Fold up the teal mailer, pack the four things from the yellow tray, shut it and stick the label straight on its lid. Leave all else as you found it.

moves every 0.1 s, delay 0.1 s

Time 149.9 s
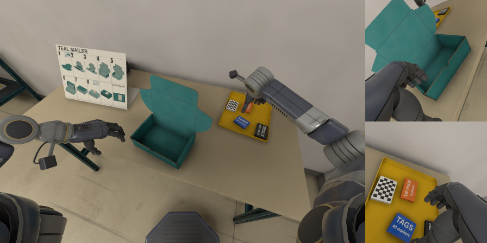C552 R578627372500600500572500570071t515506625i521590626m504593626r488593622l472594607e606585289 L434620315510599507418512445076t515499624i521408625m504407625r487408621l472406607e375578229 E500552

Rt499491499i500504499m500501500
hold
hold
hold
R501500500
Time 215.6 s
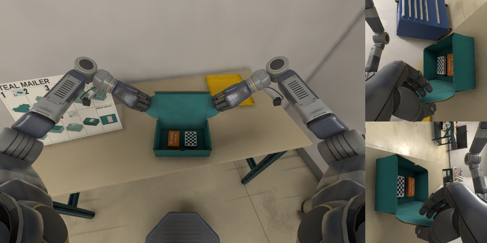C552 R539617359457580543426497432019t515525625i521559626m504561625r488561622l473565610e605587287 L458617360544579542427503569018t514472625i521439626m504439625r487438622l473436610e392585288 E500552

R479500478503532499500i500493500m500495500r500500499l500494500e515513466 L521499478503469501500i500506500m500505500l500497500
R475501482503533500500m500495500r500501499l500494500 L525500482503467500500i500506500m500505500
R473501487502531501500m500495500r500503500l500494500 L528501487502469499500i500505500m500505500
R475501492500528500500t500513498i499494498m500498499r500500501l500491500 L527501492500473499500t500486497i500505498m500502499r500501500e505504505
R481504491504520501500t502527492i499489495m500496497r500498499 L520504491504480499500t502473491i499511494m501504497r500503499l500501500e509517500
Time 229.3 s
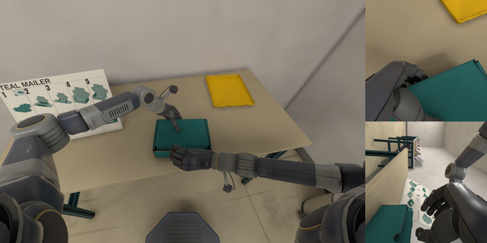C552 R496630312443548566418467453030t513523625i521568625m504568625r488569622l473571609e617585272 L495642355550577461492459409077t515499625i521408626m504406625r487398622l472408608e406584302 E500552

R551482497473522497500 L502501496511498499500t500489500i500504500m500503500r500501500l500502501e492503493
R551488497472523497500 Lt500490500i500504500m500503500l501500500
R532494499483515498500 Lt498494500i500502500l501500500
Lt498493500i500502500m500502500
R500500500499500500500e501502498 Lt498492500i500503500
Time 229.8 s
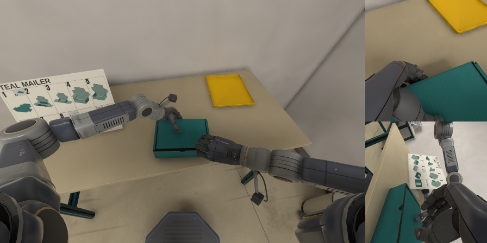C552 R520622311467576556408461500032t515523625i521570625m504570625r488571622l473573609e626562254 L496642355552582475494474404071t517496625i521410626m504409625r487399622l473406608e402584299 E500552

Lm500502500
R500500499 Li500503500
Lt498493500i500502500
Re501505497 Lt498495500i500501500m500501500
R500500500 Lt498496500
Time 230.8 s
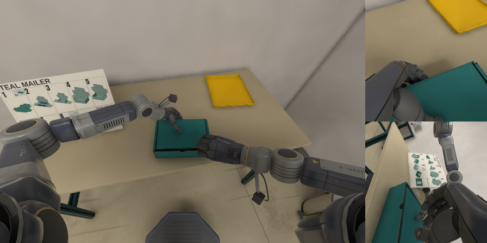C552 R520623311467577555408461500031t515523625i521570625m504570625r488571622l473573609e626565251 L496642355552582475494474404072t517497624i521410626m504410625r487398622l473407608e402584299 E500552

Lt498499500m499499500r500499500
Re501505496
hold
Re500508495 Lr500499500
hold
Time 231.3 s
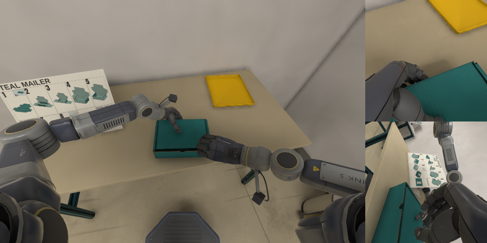C552 R520623311467577555408461500031t515523625i521570625m504570625r488571622l473573609e626567250 L496643355552582475494474404073t517497624i521410626m504409625r487397622l473407608e402584299 E500552

R500499499e499511493
Re498518488 Lr500499500
R510498499495505500500t500498500i500503500m500503500r500502500l500502500e500501487 L500500499t498499500i500499500r501500500
R532494499482515499500e505458487 L500495502t498501500m500499500r500504500l499499500
R550491500473522497500t500498500r500502500e502431485 L498485504t498502500i500498500m500498500r500507500
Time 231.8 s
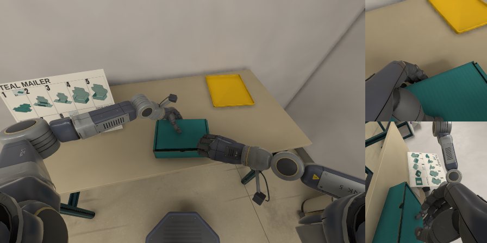C552 R522622311469579553408461504032t515523625i521571625m504571625r488571622l473573609e626571244 L496643354552582475494474404073t517497624i521410626m504409625r487396622l473407608e402584299 E500552

R556491501470525496500e495432483 L491471505i500498500r500508500l500498499
R547493500474522497500e492451485 L488468503i500498500r500506500
R524496499486512499500e496482491 L492481501
Re501505495
R505499500497502500500t500498500i500501500m500502500r500502500l499502500e500508498 L495495497502502501500t500496500i500504500m500504500r500504500l499502501
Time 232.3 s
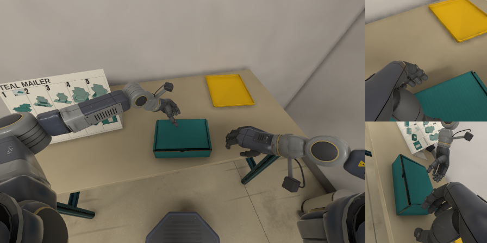C552 R547619310488597521417478552036t515521625i521573625m504573625r488573622l473575609e625545235 L492631357552582475495475403077t515499624i521407626m504407625r487406622l473407608e399578299 E500552

R518498501490508499500e498492497 L479481491508510503500
R525496500487512498500m500501500l500502500e496482496 L464472482514519506500t500494500m500505500r500504500l499505501
R515496498492507499500e497488498 L459481474519526510500t499495500i500504500m500505500r500504500
Re499496502 L460492469522531512500t499495500m500505500r500504500l500505500
L461498468523533512500t500495500i500504500m500505500r500504500l500504500
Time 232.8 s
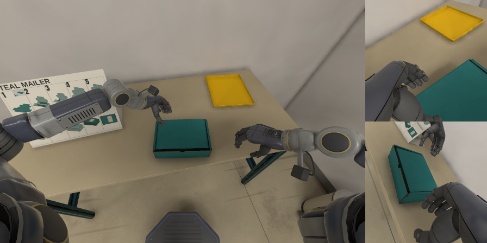C552 R555618309490599508424487564039t515520625i521574625m504574625r488575622l473577609e623542232 L479623350537591481471492405066t515493624i521412626m504413625r488411622l472413609e387573288 E500552

R500500500500500499500 L462499469523534512500t500495500i500509500m500505500r500509500l500505500
R500500500 L463499469523533512500t500495500i500509500m500505500r500505500l500505500
L464500470522531511500t500496500i500504500m500505500r500505500l500505500
L469500474518527509500t500496500i500505500m500505500r500505500l500504500
L477500480514520507500t500496500m500505500r500505500e496507466
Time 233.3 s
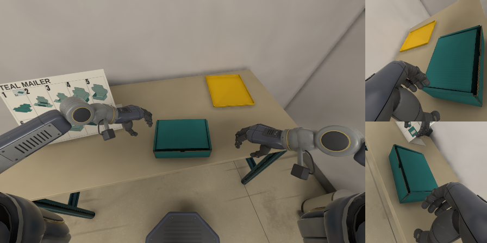C552 R555619310491599508424488564039t515520625i521574625m504574625r488575622l473577609e623541234 L457623334512599510420515442050t515486624i521422626m504421625r488419622l473420609e375576260 E500552

L488500489508511504500t500496500r500504500
Li500503500m500501500
Lt501490499i500506499m500503500
Lt500499500i500499500m501500500
L499498497499500500500i500498500
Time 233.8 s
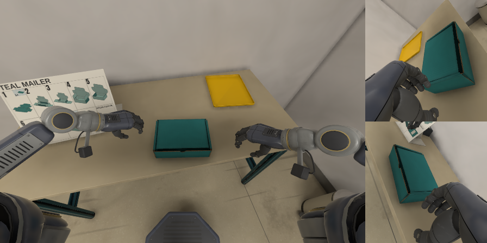C552 R555618310491599508424488564039t515520625i521574625m504574625r488575622l473577609e623541234 L450623330508597522410517461038t515480624i521428626m504426625r488425622l473423609e374578250 E500552

L499490490498500500500m500499500
L499481482496500500500
L500474475495501499500
L500469471494501498500t500502500i500498500m500498500r500498500l500499500
L499467469493501499500e497481485
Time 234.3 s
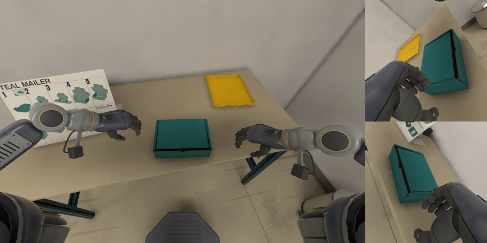C552 R555618310491599508424488564039t515520625i521574625m504574625r488575622l473577609e624541234 L450615323509598516409515461040t515481624i521426626m504426625r488425622l473423609e373574246 E500552

L499468470493501499500t500502500i500498500e496479483
L500473475494500499500l500499500
L500480481496500499500
L500489489
hold
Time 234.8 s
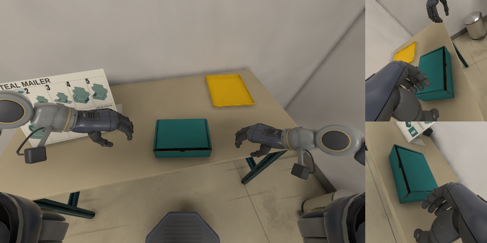C552 R555618310491599508424488564039t515520625i521574625m504574625r488575622l473577609e623541234 L450599308511599506409512460044t515483624i521424626m504424625r488423622l473421609e372566238 E500552

hold
hold
E503500
E519499
E548496
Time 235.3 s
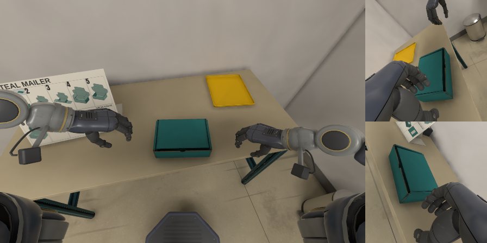C552 R555618310491599508424488564039t515520625i521574625m504574625r488575622l473577609e624541233 L450599308511599505409513460044t515483624i521424626m504424625r488423622l473421609e372565238 E500552

E582493
E611490
E630489
E636488
E628489
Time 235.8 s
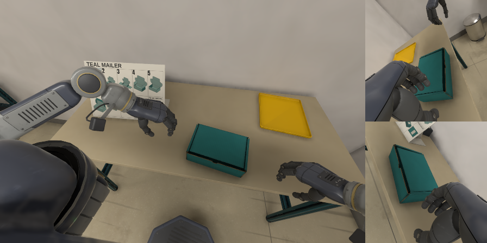C550 R584619277495599511459488591039t515520625i521574625m504574625r488575622l473577609e612541179 L488599321513599500401513503044t515483624i521424626m504424625r488423622l473421609e387566292 E526550

E607491
E575494
hold
hold
hold
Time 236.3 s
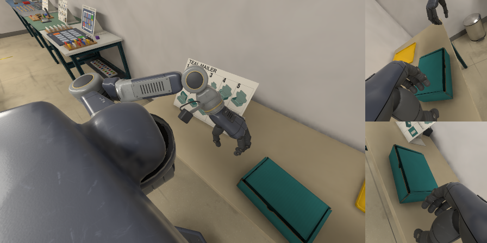C547 R595620226502599512512488599039t515520625i521574625m504574625r488575622l473577609e569542127 L536600313511599493417513554044t515483624i521424626m504424625r488423622l473421609e435567341 E557547

hold
hold
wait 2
Re500506498
Re498515495
Re497519494
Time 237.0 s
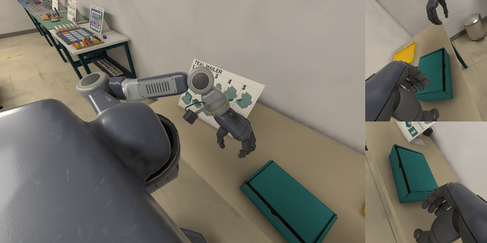C547 R595620225502599512514488598039t515520625i521574625m504574625r488575622l473577609e567546125 L537601312511599493418513556044t515483624i521424626m504424625r488423622l473421609e437567342 E558547

hold
Re498506497
L499500500
hold
hold
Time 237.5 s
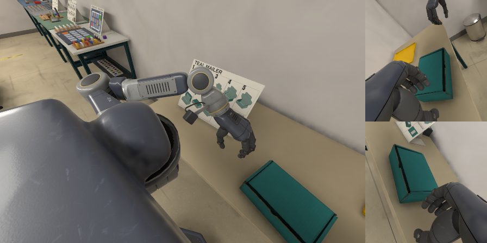C547 R595620225502599512514488598039t515520625i521574625m504574625r488575622l473577609e566550124 L537601312511599493418513556044t515483624i521424626m504424625r488423622l473421609e437567342 E558547

hold
B499501499
B497505498
B495510496
B493515493
B491519491
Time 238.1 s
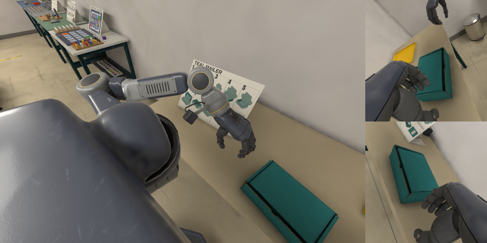C547 R595620225502599512514488598039t515520625i521574625m504574625r488575622l473577609e565550124 L537601313510599493418512556044t515483624i521424626m504424625r488423622l473421609e436567342 E558547

B489523490
B487527488
B485531486
B484535484
B482539483
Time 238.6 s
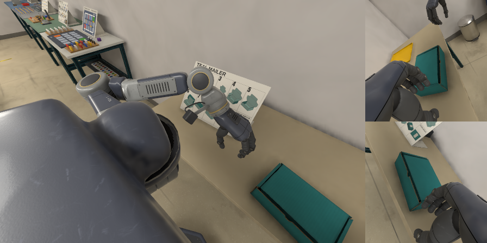C547 R595620225502599512514488598039t515520625i521574625m504574625r488575622l473577609e565550124 L537601312511599493418512556044t515483624i521424626m504424625r488423622l473421609e436567342 E558547

B480543482
B478546480
B477549478
B476552477
B475554476
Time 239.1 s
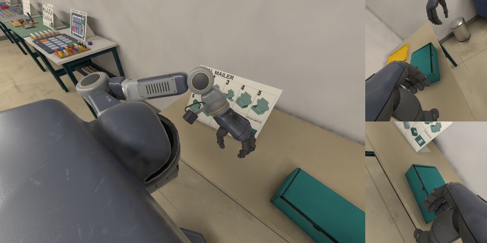C547 R595620225502599512514488598039t515520625i521574625m504574625r488575622l473577609e566550124 L537601312511599493418513556044t515483624i521424626m504424625r488423622l473421609e437567342 E558547

B473557475
B472559474
B472561473
B472563472
B471564471
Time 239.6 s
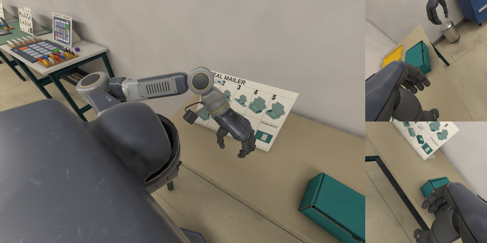C547 R595620225502599512514488598039t515520625i521574625m504574625r488575622l473577609e566550124 L537601313511599493418513556044t515483624i521424626m504424625r488423622l473421609e437567342 E558547

B470565471
B470566471
B470566471
B470566471
B470565471
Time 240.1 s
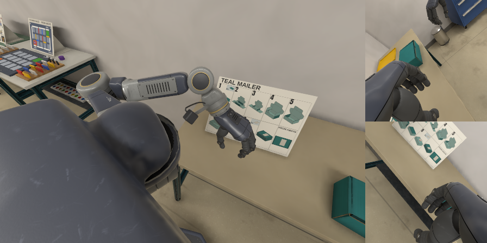C547 R595620225502599512514488598039t515520625i521574625m504574625r488575622l473577609e566550124 L538601313511599493418513556044t515483624i521424626m504424625r488423622l473421609e437567342 E558547

B470565471
B470564472
B471563472
B472562473
B472560474
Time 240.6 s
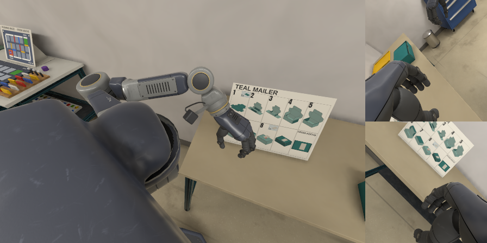C547 R595620225502599512514488598039t515520625i521574625m504574625r488575622l473577609e566550124 L538601313511599493418513556044t515483624i521424626m504424625r488423622l473421609e437567342 E558547

B473557474
B474555475
B475553477
B477550478
B479547479
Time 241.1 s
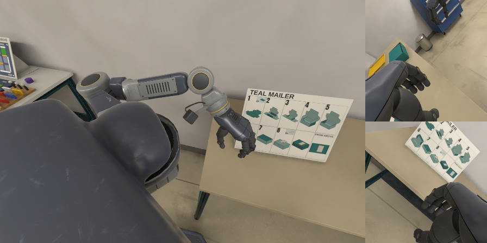C547 R595620225502599512514488598039t515520625i521574625m504574625r488575622l473577609e566550124 L538601312511599493418513556044t515483624i521424626m504424625r488423622l473421609e437567342 E558547

B480544481
B481540482
B482536484
B484532485
B486529487
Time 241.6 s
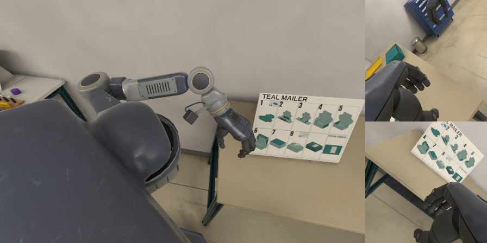C547 R595620224502599511514488598039t515520625i521574625m504574625r488575622l473577609e566549123 L538601312511599493418513556044t515483624i521424626m504424625r488423622l473421609e438567341 E558547

B489525489
B491520491
B492515493
B494511495
B497507497
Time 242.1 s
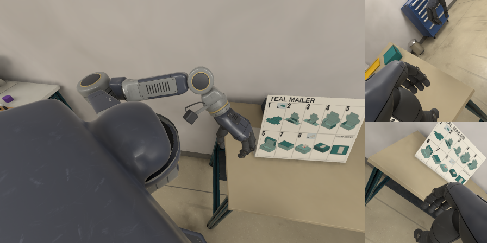C547 R595620224502599511514488598039t515520625i521574625m504574625r488575622l473577609e566549123 L538601312511599493418513556044t515483624i521424626m504424625r488423622l473421609e438567341 E558547

B499503498
B499503496
B498508488
B497514479
B497520471
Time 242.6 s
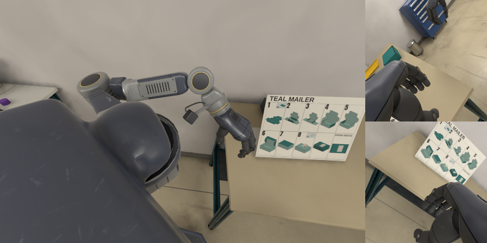C547 R595620225502599512514488598039t515520625i521574625m504574625r488575622l473577609e565549125 L537601313510599493418512556044t515483624i521424626m504424625r488423622l473421609e436567342 E558547

B496525463
B495530456
B495535449
B495539442
B494542436
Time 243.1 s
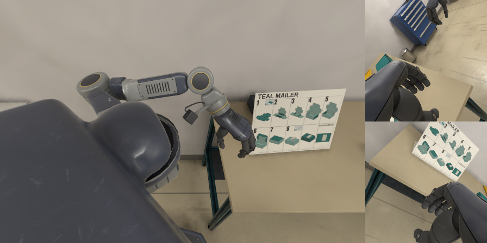C547 R595620225502599512514488598039t515520625i521574625m504574625r488575622l473577609e566550124 L537601313511599493418513556044t515483624i521424626m504424625r488423622l473421609e437567342 E558547

B494545432
B494549428
B493551424
B493552422
B493553421
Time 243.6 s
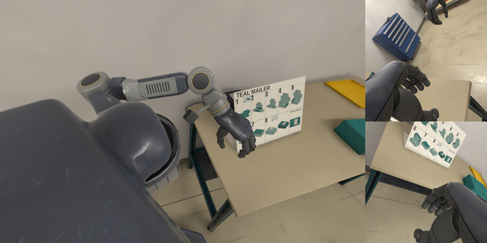C547 R595620225502599512514488598039t515520625i521574625m504574625r488575622l473577609e566550124 L538601313511599493418513556044t515483624i521424626m504424625r488423622l473421609e437567342 E558547

B493554420
B494553421
B494552422
B493551424
B493549428
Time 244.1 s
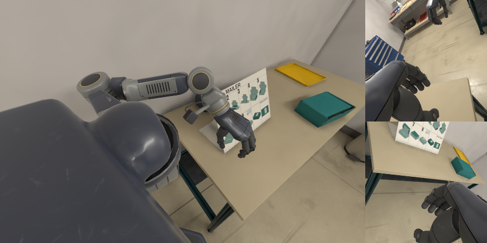C547 R595620225502599512514488598039t515520625i521574625m504574625r488575622l473577609e566550124 L538601313511599493418513556044t515483624i521424626m504424625r488423622l473421609e438567342 E558547

B494545432
B495542437
B495539443
B495534449
B495529456
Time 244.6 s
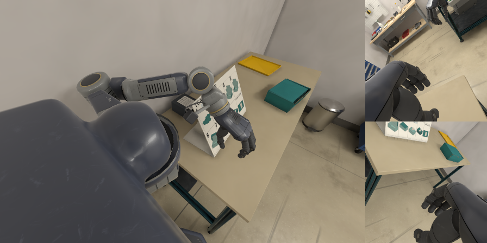C547 R595620225502599512514488598039t515520625i521574625m504574625r488575622l473577609e566550124 L538601312511599493418513556044t515483624i521424626m504424625r488423622l473421609e438567342 E558547

B496524463
B497519471
B497514480
B498508489
hold
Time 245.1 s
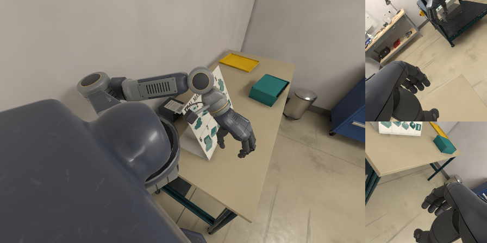C547 R595620224502599512514488598039t515520625i521574625m504574625r488575622l473577609e566550123 L538601312511599493418513556044t515483624i521424626m504424625r488423622l473421609e437567341 E558547

hold
L489491505502500502500
L475483515503500504500
L464477523504500506500e480484484
L457473528505500508500t500503500i500497500m500497500r500497500l500497500e484489485
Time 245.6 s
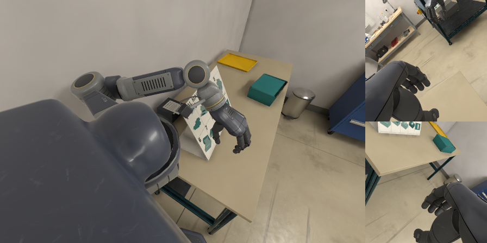C547 R595620225502599512514488598039t515520625i521574625m504574625r488575622l473577609e565550124 L532597316508600496417509556044t515483624i521424626m504424625r488423622l473421609e433566339 E558547

L455471531505500509500e492509492
L457472533505500509500e497511497
L461478539506501510500
L465483545506501510500e497482499
L470490551506500510500e500475500
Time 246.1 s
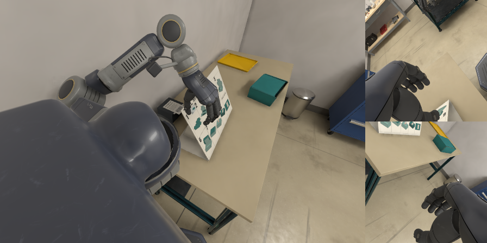C547 R595620225502599512514488598039t515520625i521574625m504574625r488575622l473577609e566549124 L507582337491599507418489556050t515485624i521421626m504421625r488420622l473418609e428563334 E558547

L475497555507500510500e506478505
L479501557507500510500e511485510
L481503558507500510500e513484511
L483505558507501510500e514474509
L483506558507501510500e517475510
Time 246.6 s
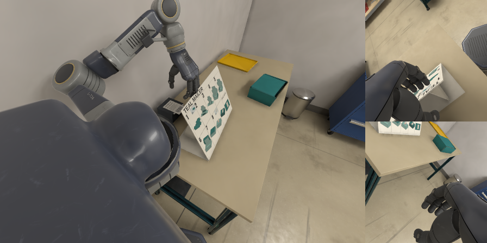C547 R595620225502599512514488598039t515520625i521574625m504574625r488575622l473577609e566550124 L495581366475595517421470554050t515485624i521421626m504421625r488420622l473418609e431555337 E558547

L485511557507500508500e520489514
L489520553506500507500e522501517
L496532546504500505500e522509517
L502541538503501503500e520515515
L506546530502501502500e518519512
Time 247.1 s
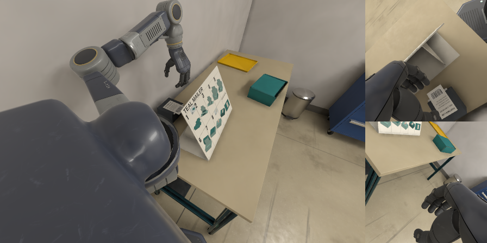C547 R595620225502599512514488598039t515520625i521574625m504574625r488575622l473577609e566550124 L489590396463589525426455550050t515485624i521421626m504421625r488420622l473418609e442551344 E558547

L508548523e518522512
L506546515e511523507
L503541507e505519503
L501533502
L501523500
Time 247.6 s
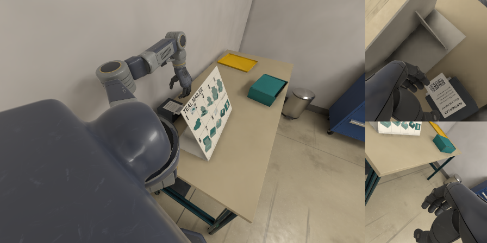C547 R595620224502599512514488598039t515520625i521574625m504574625r488575622l473577609e566550123 L491616407461588526427453550050t515485624i521421626m504421625r488420622l473418609e449562349 E558547

L500511499501500500500
hold
hold
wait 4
L500498500
hold
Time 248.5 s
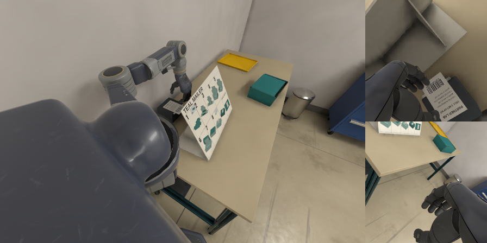C547 R595620224502599512514488598039t515520625i521574625m504574625r488575622l473577609e566549124 L492622407461588527427453550050t515485624i521421626m504421625r488420622l473418609e449566349 E558547

L500499499
hold
L500501498
L503506497501499502500
L507512497503499504500
L511519496504498505500
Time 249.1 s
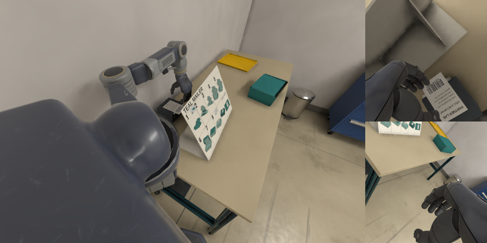C547 R595620224502599512514488598039t515520625i521574625m504574625r488575622l473577609e566549124 L492623407460588527428452549050t515485624i521421626m504421625r488420622l473418609e450566349 E558547

L512523495503498505500
L509522496502498503500
L504519497502499502500
L501514498e502505500
L500511498e502502501
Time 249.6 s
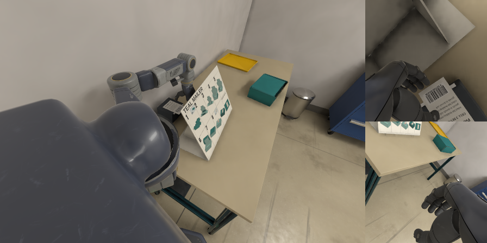C547 R595620224502599512514488598039t515520625i521574625m504574625r488575622l473577609e566549124 L497635406452582530430443544050t515485624i521421626m504421625r488420622l473418609e453572350 E558547

L499512499
L499513500
L495511502
L492508504
L489504505
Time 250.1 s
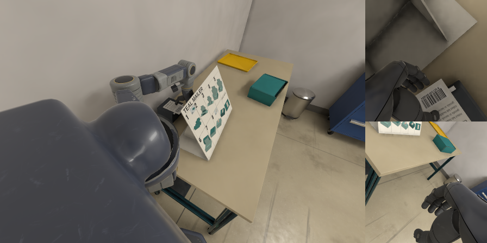C547 R595620224502599512514488598039t515520625i521574625m504574625r488575622l473577609e566549124 L496641406452583530430444544050t515485624i521421626m504421625r488420622l473418609e454574350 E558547

L489500505t500495500i500504500m500504500r500504500l500504500
L493495503t500494500i500503500m500501500r500505500l500505500
L499491500t501485498i500508499m500504499r500506500l500506500
L501490498t500496500i500506500m500505500r500506500l500505500
L502492497t500495500i500508500m500509500r500509500l500508500
